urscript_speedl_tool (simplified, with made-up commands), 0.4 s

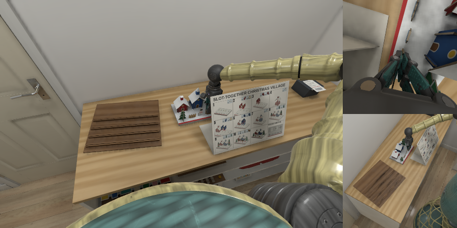R 230 687 645, 3 99 -12, -27 13 95, 3. Base. Head -24 49. Camera 739, 0 75 66, 100 0 0

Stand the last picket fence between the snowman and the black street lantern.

speedl(in_tool([0.000, -0.012, 0.016, -0.27, -0.01, 0.00]), a=5)
rq_move(255)
set_base([0.000, 0.000, 0.000])
set_head([0.00, 0.00])
